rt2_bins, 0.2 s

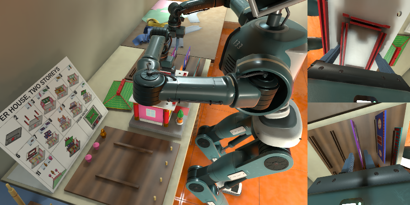R 430 -363 99, 0 0 -100, -100 0 0, 30. L 396 38 146, 0 0 -100, 100 -1 0, 102. Base. Camera 170 835 749, 23 -72 -65, -95 -30 0

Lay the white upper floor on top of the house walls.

0 128 128 128 128 128 128 185 128 128 123 128 128 128 43 128 128 128
